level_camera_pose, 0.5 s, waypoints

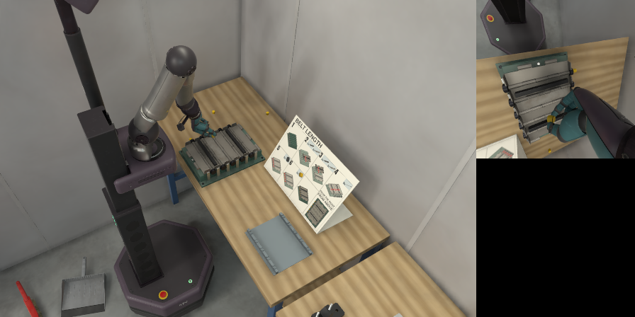R -109 1313 1286, 79 60 -10, -52 75 42, 3, tips 15 33 124, 16 59 126, 7 43 70, -10 40 63, -21 40 57. Base. Camera 1488, 0 75 66, 100 -1 0
R473828571579560490448575542003t500500500i500500500m500500500r500500500l500500500 B500500500

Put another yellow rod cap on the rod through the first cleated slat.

R456832598590531469475594523000t500504499i501496499r500500501
